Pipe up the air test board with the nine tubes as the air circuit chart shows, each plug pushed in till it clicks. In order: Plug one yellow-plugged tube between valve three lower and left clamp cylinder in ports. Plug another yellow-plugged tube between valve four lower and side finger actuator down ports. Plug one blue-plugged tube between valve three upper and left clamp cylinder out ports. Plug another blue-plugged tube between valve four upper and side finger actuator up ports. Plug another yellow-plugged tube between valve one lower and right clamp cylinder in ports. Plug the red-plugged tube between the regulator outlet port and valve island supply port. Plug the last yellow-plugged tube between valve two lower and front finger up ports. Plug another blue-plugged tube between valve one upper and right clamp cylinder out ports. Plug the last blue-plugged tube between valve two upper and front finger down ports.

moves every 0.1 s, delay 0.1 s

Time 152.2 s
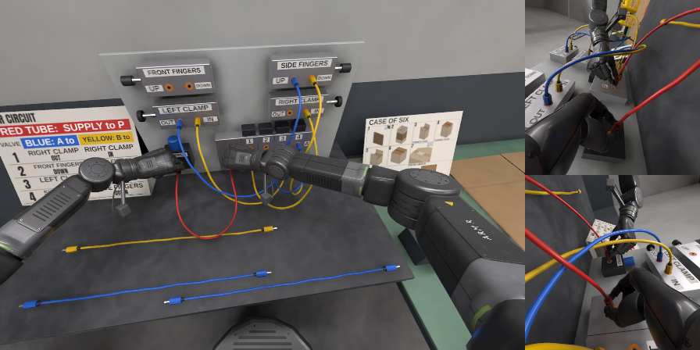C548 R473628378471571564406466495003t514534624i516558625m506545563r490543556l478542551e574582309 L431628372516575564408534482003t513467624i516442626m507455562r490457555l478458551e379592265 E500548

R501500504505501501500 L501499500504499501500
R502499505504502501500t501514496i502488496 L502499499508498501500t504487496
Rt501517495i503485495 L502500500510497501500
R502499503501501500500t501519493i503483493 L501500501509496501500
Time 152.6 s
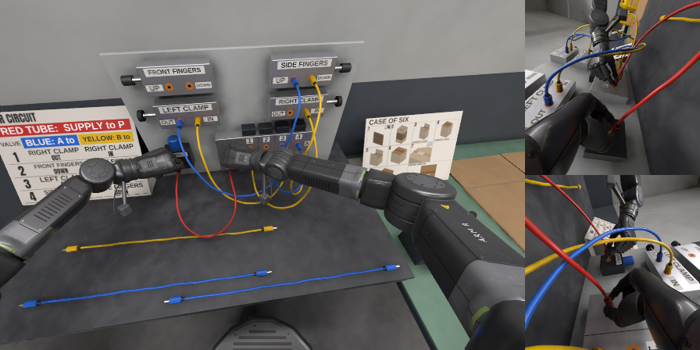C548 R473628380471567568406466494003t515534624i516558625m506545563r490543556l478542551e573585308 L431628373515572567408534483003t513467624i516442626m507455562r490457555l478458551e380593265 E500548

Rt501522492i503480492 L500500503506498501500
Rt502524491i503477490 L499499505503499501500
Rt504526489i505475488 L499499504t501485495i502513495
Rt503526489 Lt501483494i502516494
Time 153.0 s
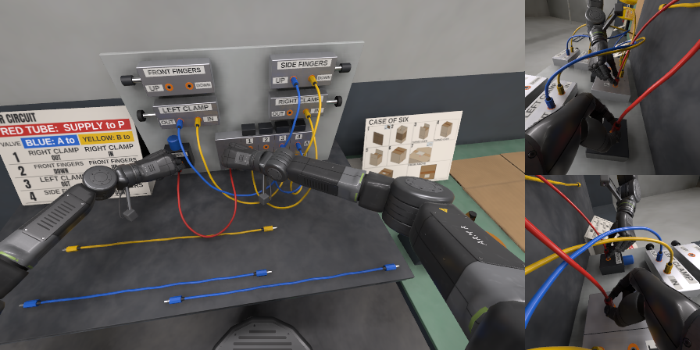C548 R473628380471567569406466494002t514534624i516558625m506545563r490543556l478542551e573586308 L431628374512566574408535483003t515467624i516442626m507455562r490457555l478458551e380596263 E500548

Lt501480493i503518493
Lt502478492i504521492
Lt502475490i504523490
Lt502473489i504525488
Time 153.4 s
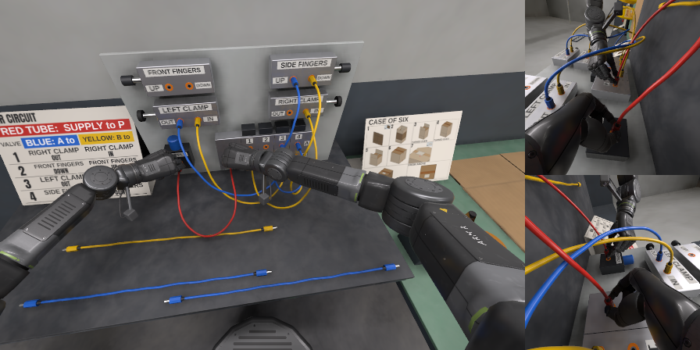C548 R473628381472567569406466495002t513535624i516558625m506545563r490543556l478542551e573586308 L431628374512566574408535483003t514466624i516442626m507455562r490457555l478458551e380596263 E500548

Lt503473489
R501499502t505531486i505472486 Lt505469486i503529484m500500501
R501499504t507538479i508464479 L500498504t507461479i506536478
R502498506t507539478i508463477 L499498507t508460478i507537477
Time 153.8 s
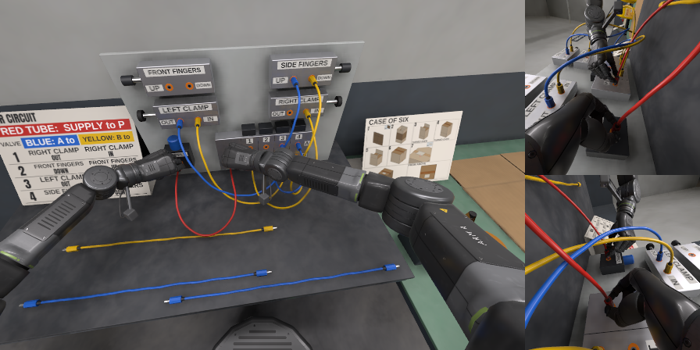C548 R473628380472567569406466495002t513535624i516558625m506545563r490543556l478542551e573586308 L430628374511566574408535483002t513466624i517443625m507455562r490457555l478458551e380596263 E500548

R502498506 L499498507
hold
L499499506i508538476
hold
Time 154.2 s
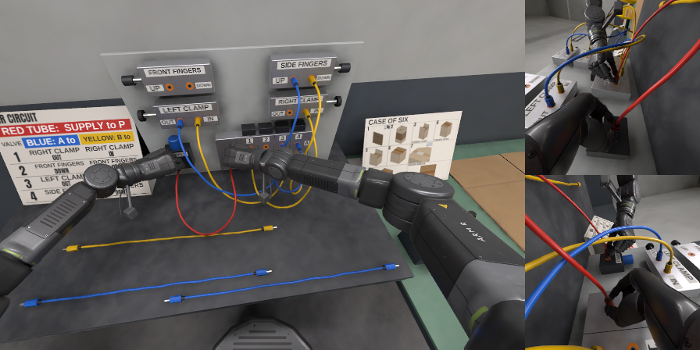C548 R473628382471567569406466494001t514536623i516558625m506545563r490543556l478542551e572584310 L430628376512566574408535483001t513465624i517443625m507455563r490457555l478458551e381597265 E500548

hold
R502499506
R501499508 L498498508
R502499510 L497498510
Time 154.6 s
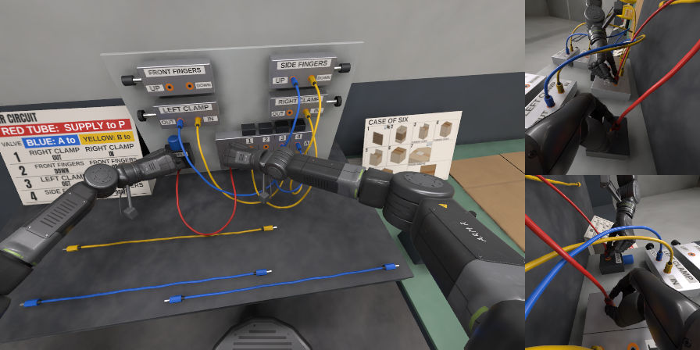C548 R473628382471567568406466494001t514536623i516558625m506545563r490543556l478542551e572584310 L430628376512566574408535483001t513465624i517443625m507455563r490457555l478458551e381597265 E500548

R502499511 L497498512
R501499513 L497499513
R501500514 L497499514
R501500513 L497499512
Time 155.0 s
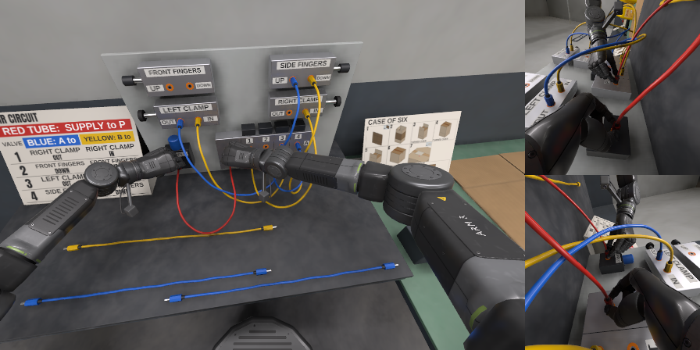C548 R473628384471567568406466494001t515535623i516558625m506545563r490543556l478542551e570580313 L430628378512566574408535483001t514465623i517442625m507455563r490457555l478458551e382597267 E500548

R502500511
hold
hold
R500500503 L499499504
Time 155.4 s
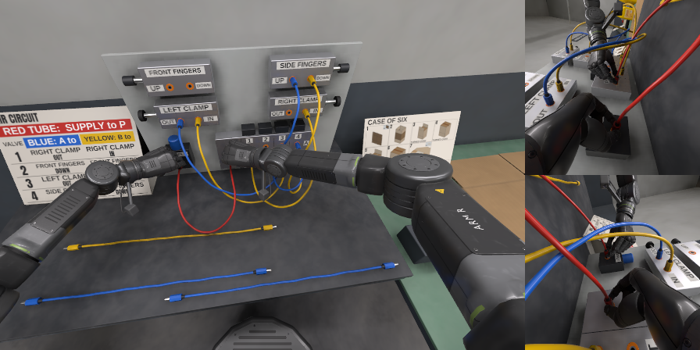C548 R472628385471567568406466494001t515535623i517557625m506545563r490543556l478542551e569576315 L430628379512567574408535484001t514465623i517442625m507455563r490457555l478458551e382597269 E500548

R500499497 L501499498e493495493
R502499496 L501499496
R502498496 L501498496
Rt507536482i507465480
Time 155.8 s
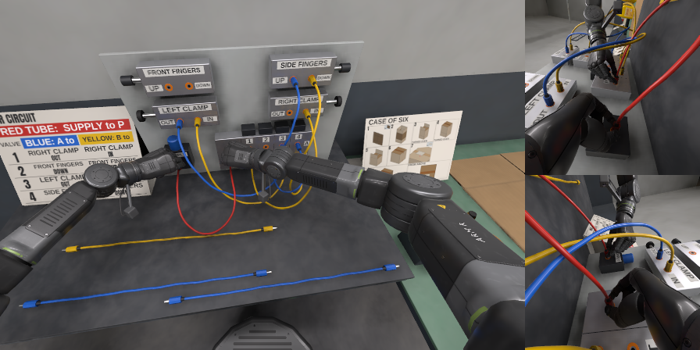C548 R473628381472567569406466495001t513535623i516557625m506545563r490543556l478542551e572585308 L430628376511566574408535483001t513465623i516442625m507455563r490457555l478458551e381596264 E500548

Rt506529487i505471485m500501499 Lt508465482i508537478m500500499
Rt506522492i504478491r500501499l500500499 Lt507472487i506531484
Rt506525490i504476488 Lt507472488i506530485
Rt506529488i505472486 Lt507468485i507533482
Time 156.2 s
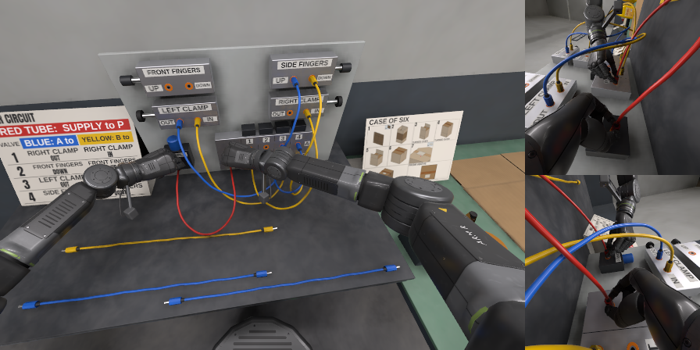C548 R473628381472567569406466495002t513535624i516558625m506546562r490543555l478542551e572586307 L430628375511566574408535483001t513465623i516442625m507455562r490457555l478458551e381596263 E500548

Rt503515495i503485494 Lt503483494i503518493
Rt500500499i499500500r500499501l500500501 Lt500499500i501500500
Rt500499500i499501500 Lt500501500i500499500
Rt500498500i499501500 Lt501501500i500499500
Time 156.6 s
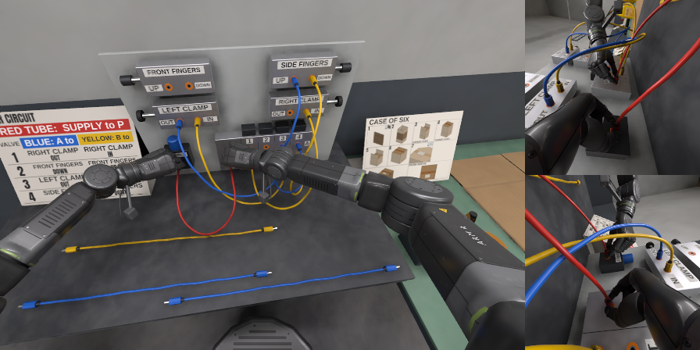C548 R473628381472567569406466495004t513533624i516559626m506546562r490543555l478542550e572586307 L430628375511566574408535483004t512466624i516441626m507455562r490457555l478458551e381596263 E500548

Rt501499500i500502500 Lt500502499i499499499
Rt501498500i500502500 Lt501502499i500499499
Rt502494500i500507500m500500503r500498502l501498502 L501499499t501507500i499493499m500502503r500502504l500501503
Ri500506500m500499505r500498506l501499503 Lt501506501i499493500m500501507r500501503
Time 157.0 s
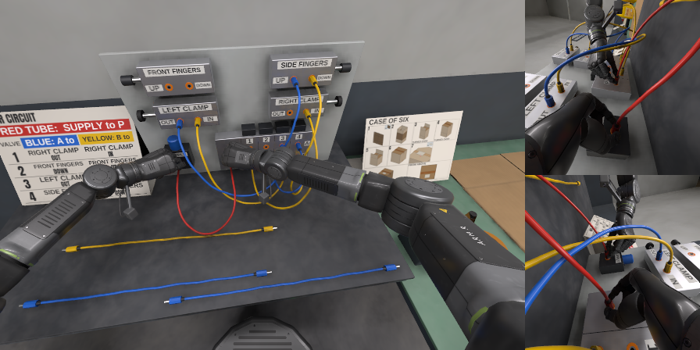C548 R473628381472567569406466495008t513531624i516561626m507546562r490543556l478542551e572587307 L430628375511566574408535483007t513468623i516439625m507455562r490457555l478458551e380596263 E500548

Rt501497500m500499506r500500505l501498506 Lt501504501i499495500m500501505r500502507l501502506
Rm500498508r500499503l501499504 Li500499500m500500504r500501504l500501503
R503494496r500500502l500500502 L500494496t501500500m500500506l500500503
R506486491m500501504r500500502l500500502 L498485490r500500502l500500502
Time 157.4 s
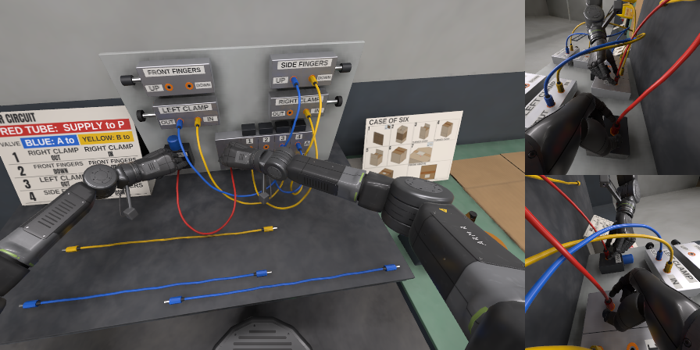C548 R473628381472567569406466495014t514527624i516567626m507544570r490541561l479539556e573586307 L430628375511566574408535483014t514473624i515432625m507457568r490459562l478460556e381596263 E500548

R510480486m500500502r500500502 L496479484r500500502
R511477484i499500500m500500502r500500502 L496477482m499500502r500500502
R510481488r500500502l500500502 L497482486r500500502l501500501
L498489493r500500502
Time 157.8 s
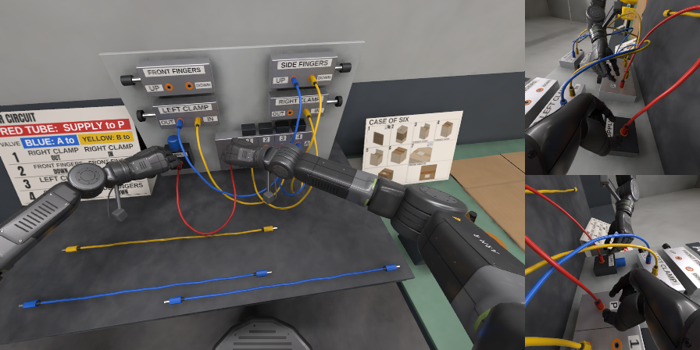C548 R476620376472567569406466495014t514527624i515567626m507544573r490541564l478540558e578589305 L428620369511566574408535483014t514473624i515433625m506457574r490459564l478460558e376591259 E500548

R501497499r500500502
Rr500499501l501499501 Ll500501501
L501499500
hold
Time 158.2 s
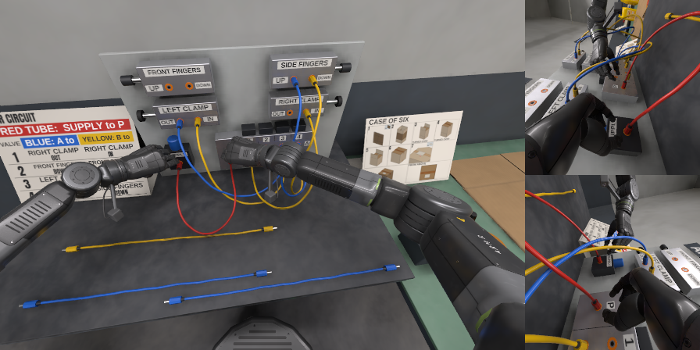C548 R477619375472567569406466495014t514527624i515567626m507543574r490541566l479539560e579589304 L428619369511566574408535483013t514473624i515433625m506457574r490459566l479461559e374589258 E500548

R503499494t501502501i500498500 L502497495t501498500i500502500
R507500477498498500500t501504499i501493498l500500499 L503494479497496502500t501493499i501507499m500499500
R511501463497497499500t500501501i500498500 L504491465495493503500t501499500i500502500
R512499463497497499500 L505489465495492503500t501492498i501508498m500500499r500500499l501500499
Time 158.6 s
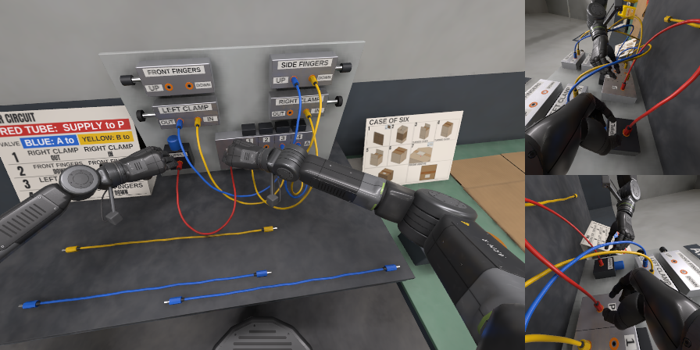C548 R478619370471568567406466494009t515529624i515563625m507543574r490540566l479539560e582590302 L428618363507568573408533479008t515470624i516436625m506457574r490459566l478461559e372586256 E500548

R510498472t500499501 L505490473497492503500t500502501i499498501m500500501r500501500l501500500
R508499479498499500500 L504491480497493502500
R509498478498500499500 L503493479497491503500r500500501
R513495473498501499500 L501493477496488504500e499506482
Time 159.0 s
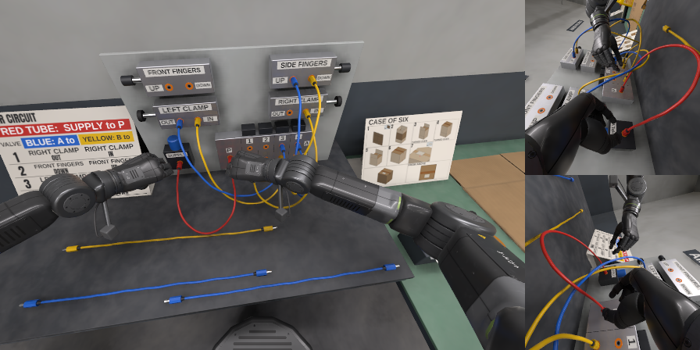C548 R482619359470570565406466493011t515528625i515565626m507544574r490540566l479539559e588594298 L429615353497572570410528468009t515470624i515436626m506457574r490460566l479461559e366572251 E500548

R516492470499504499500 L499493478497485505500t500501500e502514483
R519490471499507499500 L496495482498484505500e504517487
R520490474499511498500 L494499487499485504500e505518490
R522490476499514497500 L493504490499486503500e506519493
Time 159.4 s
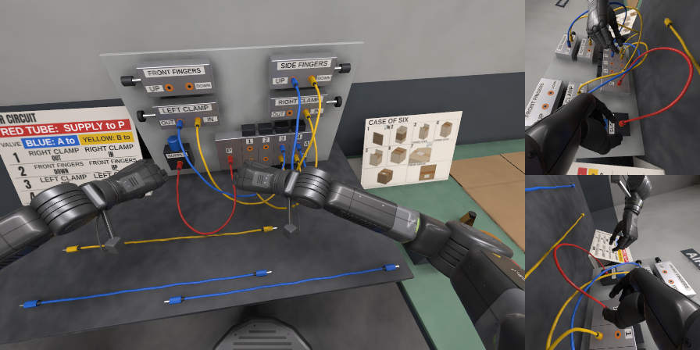C548 R488616348476572565405468500011t515528625i515565626m507544574r490540566l479539559e594599290 L427614345479573564416521449011t515471624i515435626m506457575r490460566l479461559e366577244 E500548

R523492477498517497500 L493508493499487503500
R524494479498519497500r500500501 L493509494499487502500
R525496482498520497500 L494509495499488502500
R525498484498519497500 L495509496498488502500
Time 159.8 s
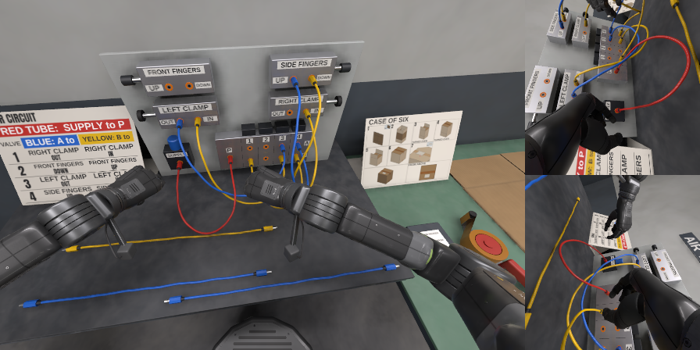C548 R498613339494574567407472523011t515529625i515565626m507544574r490540566l479539559e595607282 L423617342465574558427518434011t515471624i515435626m506457575r490460566l479461559e368584241 E500548

R525500486498519497500 L497508497498488502500
R525503488498520496500 L497507497499488502500
R525505489498520496500 L497507497499489502500
R525505490498520496500 L497507498499489501500
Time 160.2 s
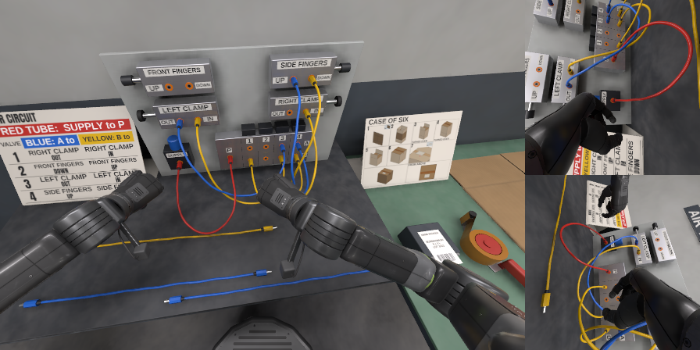C548 R509614333516576564416477548011t515528625i515565626m507544574r490540566l479539559e593612276 L420620340455574550438515423011t515471624i515435626m506457575r490460566l479461559e373593241 E500548

R525506491498520496500 L497506498499488502500
R525507492498520496500 L497506498499488502500
R525508492498519496500 L497505498499488502500
R526509493498519496500 L497505499498488502500
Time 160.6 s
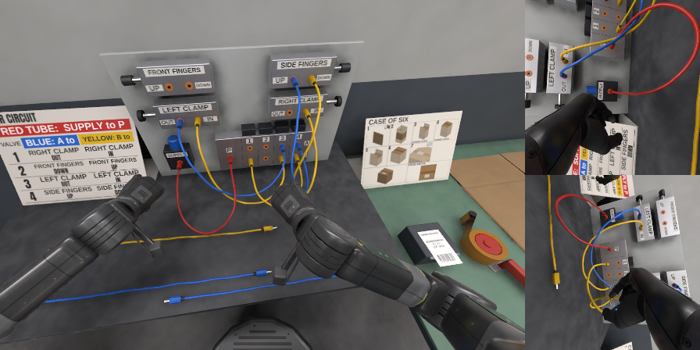C548 R520616329535576555431481570011t515528625i515565626m507544574r490540566l479539559e589617272 L418623339446573541452513413011t515471624i515435626m506457575r490460566l479461559e378601243 E500548

R526509493497519497500 L498505499498488502500
R526509494497520497500 L498505499499489501500
R526510495498520496500 L498505499499489501500
R525510496498519496500 L497504499499488502500
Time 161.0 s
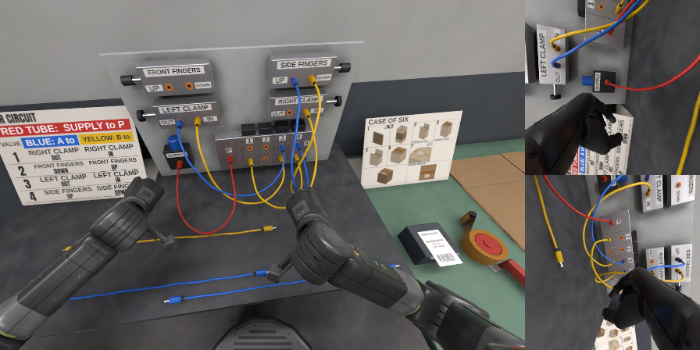C548 R531620325552576540452487587011t515528625i515565626m507544574r490540566l479539559e586620269 L417625338439573530466510406011t515471624i515435626m506457575r490460566l479461559e385608246 E500548

R526510496498519496500e490509487 L498505499499488502500
R527510496498520496500e486512482 L498504499499488502500
R527511495498520497500e485513480 L498504499499489502500
R527511496498519497500e486512482 L498504499498489502500
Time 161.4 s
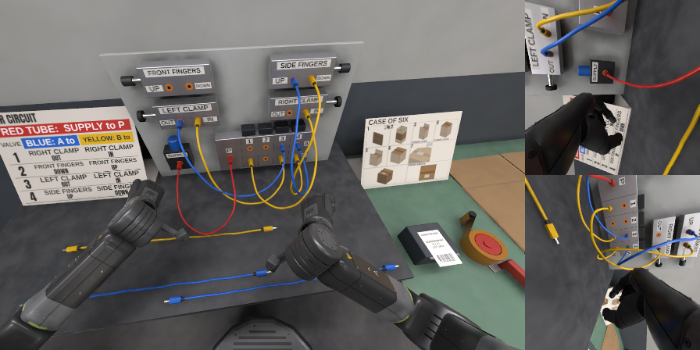C548 R542625323564574522477491597011t515528625i515565626m507544574r490540566l479539559e583624264 L415628337433572518482508402011t515471624i515435626m506457575r490460566l479461559e391614249 E500548

R527511497498519496500e488509485 L498504499498488501500
R527511497498519496500e488507486 L498504500499488501500
R520508498499515497500e489506489 L499503500499491501500
R511505499
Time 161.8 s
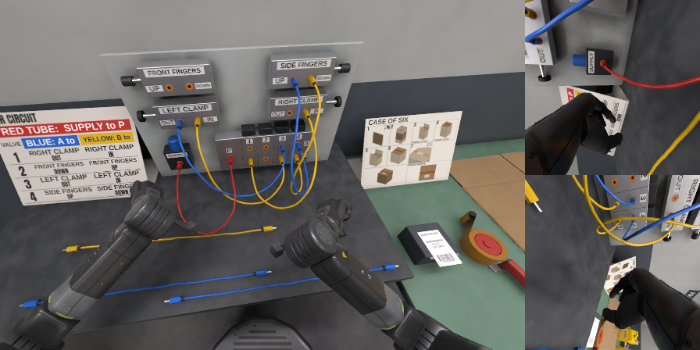C548 R553629321570571502503494600011t515528625i515565626m507544574r490540566l479539559e578628257 L414630336430571506498506400011t515471624i515435626m506457575r490460566l479461559e397617253 E500548

R503501500
hold
L500499500
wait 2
R500499501 L500500501
hold
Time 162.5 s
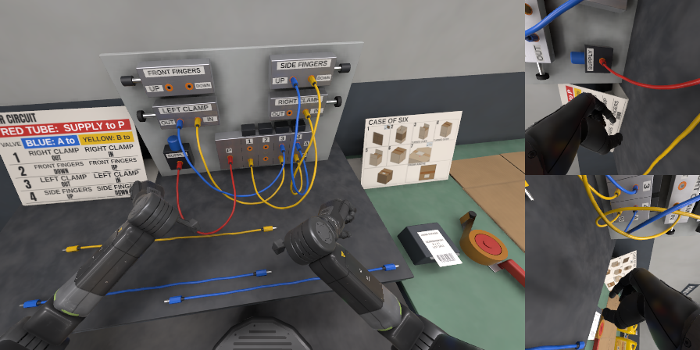C548 R555630320571570499507494600011t515528625i515565626m507544574r490540566l479539559e576629256 L414630336430571504500505400011t515471624i515435626m506457575r490460566l479461559e398618254 E500548

R500500501
hold
hold
hold
B500504502
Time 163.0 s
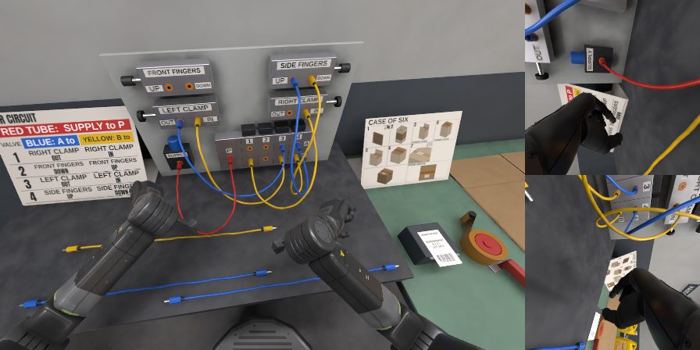C548 R555630321571570499507494600011t515528625i515565626m507544574r490540566l479539559e576629256 L414630336430571504500505400011t515471624i515435626m506457575r490460566l479461559e398618254 E500548

B498514508
L499500500 B496528516
B494541523
B493550527
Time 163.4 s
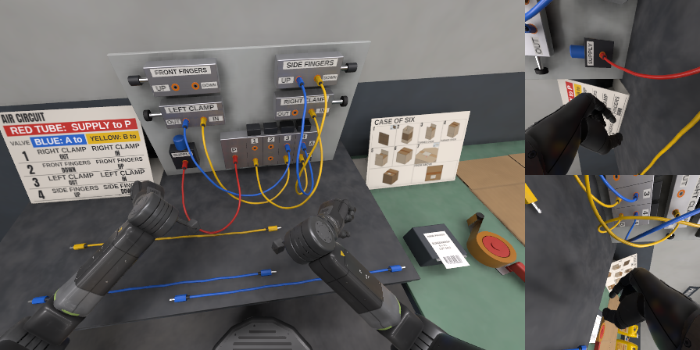C548 R554630321570571499507494600011t515528625i515565626m507544574r490540566l479539559e573629255 L413629336429570504500505400011t515471624i515435626m506457575r490460566l479461559e395618253 E500548

B492553529
B493551528
B494544525
B495535520
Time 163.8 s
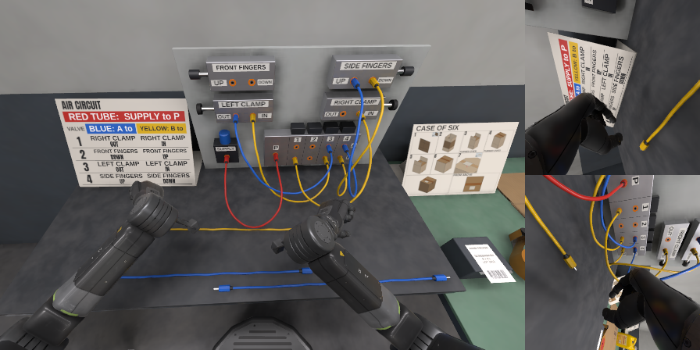C548 R555629321571570499507494600011t515528625i515565626m507544574r490540566l479539559e578629256 L414630336430571504500505400011t515471624i515435626m506457575r490460566l479461559e400618254 E500548

B497521512
hold
hold
hold
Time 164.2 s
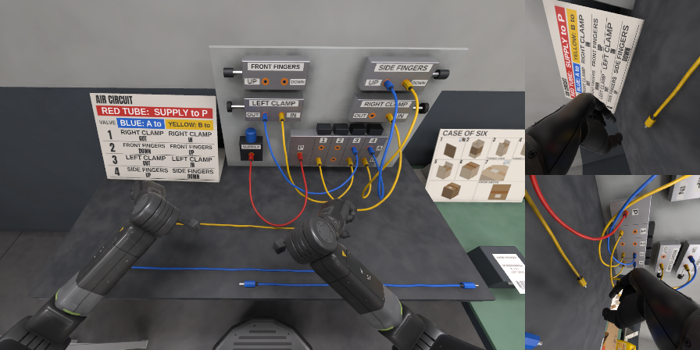C548 R556629321571570499507494600011t515528625i515565626m507544574r490540566l479539559e579629256 L415630337430571504500506400011t515471624i515435626m506457575r490460566l479461559e401618255 E500548

hold
hold
hold
hold
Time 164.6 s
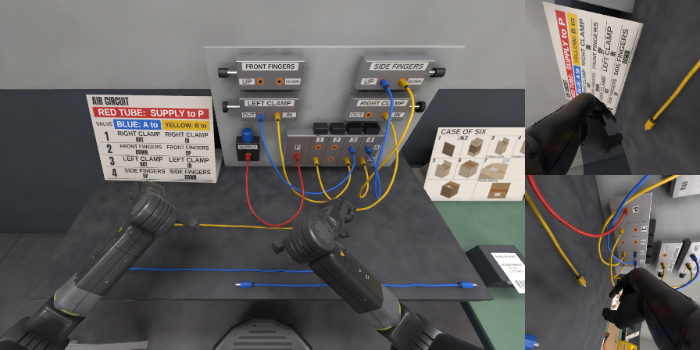C548 R554630321571571499507494600011t515528625i515565626m507544574r490540566l479539559e575629256 L413630336430571504500505400011t515471624i515435626m506457575r490460566l479461559e398618254 E500548

hold
hold
R500503507e493503497 L501502500
R499506513e485505495 L501505500
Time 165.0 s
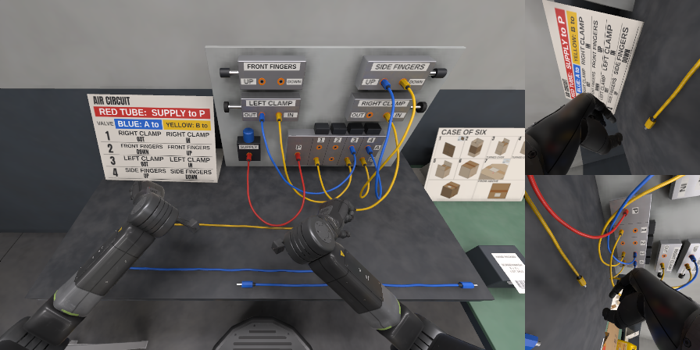C548 R555630321571570499507494600011t515528625i515565626m507544574r490540566l479539559e576629256 L413630336430571504500505400011t515471624i515435626m506457575r490460566l479461559e398618254 E500548

R498508516e481506494 L500508500
R498508516e482505495 L501507500
R498508516 L501507500500500501500
R498507515 L502506501
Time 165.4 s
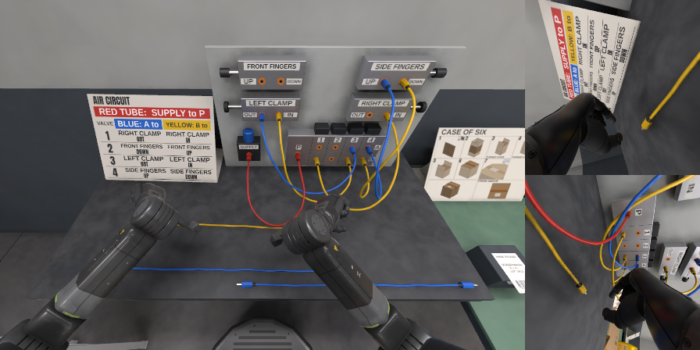C548 R554633327571570499507494600011t515528625i515565626m507544574r490540566l479539559e569631254 L414633336430571504500505400011t515471624i515435626m506457575r490460566l479461559e398618253 E500548

R500504510 L501504501
R500502504500500501500 L501501500
hold
hold
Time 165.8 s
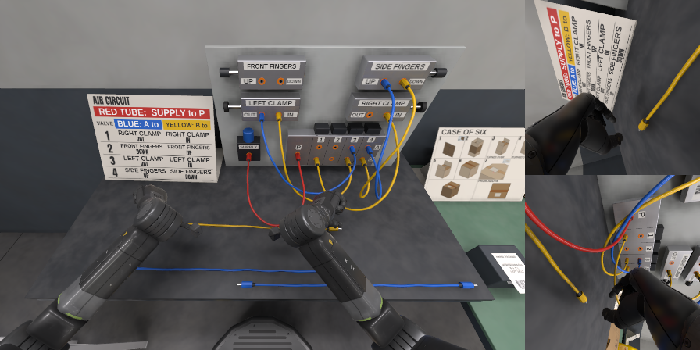C548 R553635331571571499507494600011t515528625i515565626m507544574r490540566l479539559e567631255 L414635336429570504500505400011t515471624i515435626m506457575r490460566l479461559e399619252 E500548

hold
hold
R501511500500498500500 L500511500
R500523501500496500500 L499523500
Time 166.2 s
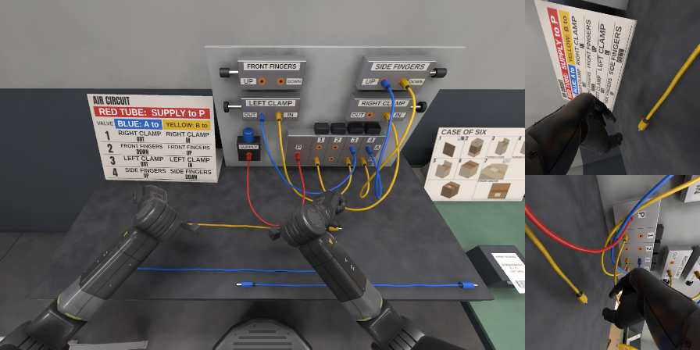C548 R553635331571571499507494600011t515528625i515565626m507544574r490540566l479539559e567631255 L414635336429570504500506400011t515471624i515435626m506457575r490460566l479461559e399619252 E500548

R500528501500496500500 L500528500
R501524501500497500500 L500524500
R501522500500497500500 L500521500
R500519501 L500519500
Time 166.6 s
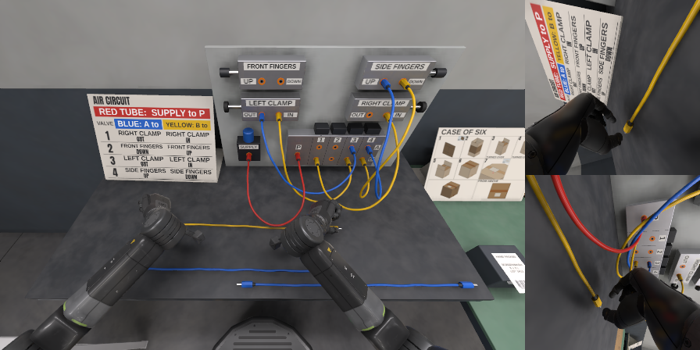C548 R553645331571571503502495600011t515528625i515565626m507544574r490540566l479539559e570631251 L413645336429570504500505400011t515471624i515435626m506457575r490460566l479461559e400620249 E500548

R500516500500498500500 L500515500
R500512500 L500512500
R501506500
L501502500
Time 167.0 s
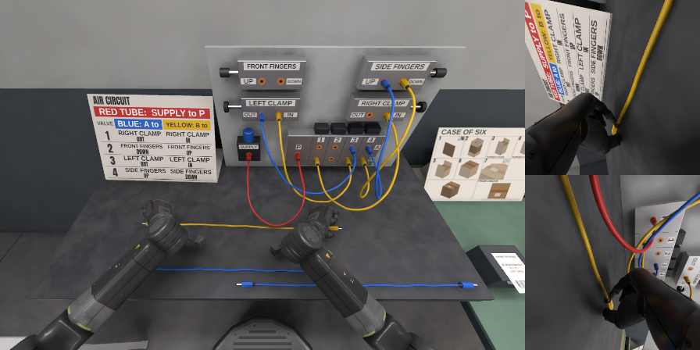C548 R553651331571570504500494600011t513529625i515565626m507544574r490540566l479539559e571632248 L413651337429570504500506400011t513471624i515435626m506457575r490460566l479461559e401621247 E500548

R501501501
Rt503499500
Lt504501501
Rt503506500i501494500 Lt503496501i501506500
Rt502506500 Lt502495500
Ri501494500 L500501500t502494500i500507500
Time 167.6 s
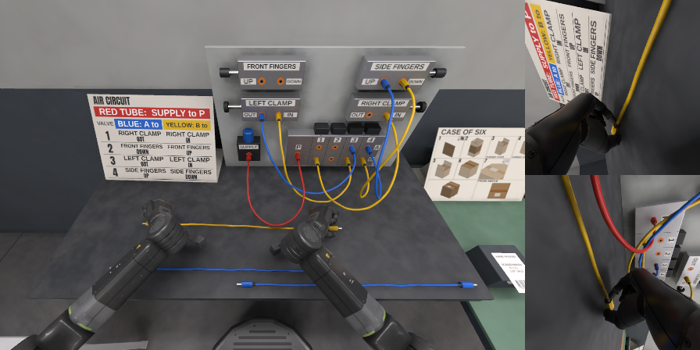C548 R553652332571570504500495600008t513530625i515563626m507544574r490540566l479539559e571632249 L413651337429570504500506400009t513470625i516437626m506457575r490460566l479461559e401621248 E500548

Rt502506500i500494500 Lt502493499i500508499
Rt502501500i500496500 Li501508499
Rt503511497i502489496m500500499r500500499 Lt503494498i502509497m500500499
Rt504521492i504480491m500500497r500500497l500501498 Lt503484494i503518493m500500497r500500497l500499498
